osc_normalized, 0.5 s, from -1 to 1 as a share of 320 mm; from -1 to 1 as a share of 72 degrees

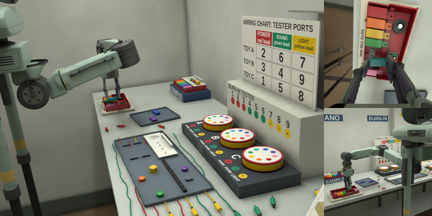R 526 391 74, 0 -1 -100, 99 15 0, 44. Base. Camera 420 -1267 522, 20 93 -31, 97 -24 -9

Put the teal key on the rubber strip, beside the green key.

[-0.046, 0.049, -0.016, 0.001, -0.001, -0.080, 0.36, 0.000, 0.000, 0.000]
